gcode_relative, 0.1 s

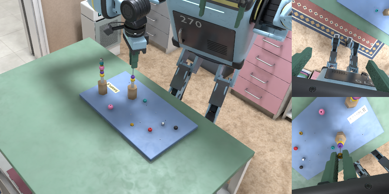R 435 -113 175, 0 0 -100, -64 -77 0, 11. L 281 104 354, 0 0 -100, 0 -100 0, 110. Base. Camera 1219 368 854, -65 -35 -67, -52 85 6

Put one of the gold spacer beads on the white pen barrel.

T1 G91 G1 X0.0 Y0.0 Z0.0 A0.0 B0.0 C0.0 S0.0
